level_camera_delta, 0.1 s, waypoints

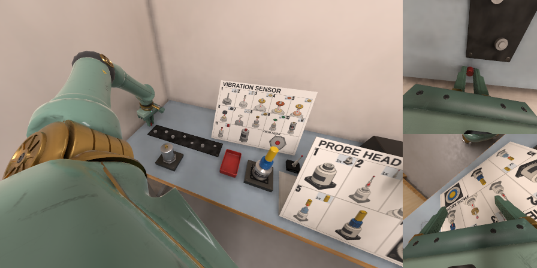R 516 295 80, 0 100 0, -71 0 71, 110. L -308 526 621, -15 99 8, -48 0 -88, 17. Base. Head 48 45. Camera 545, 0 71 71, 100 0 0

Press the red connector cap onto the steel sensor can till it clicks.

R500500500 L500500500500500500493 B500500500 E499500
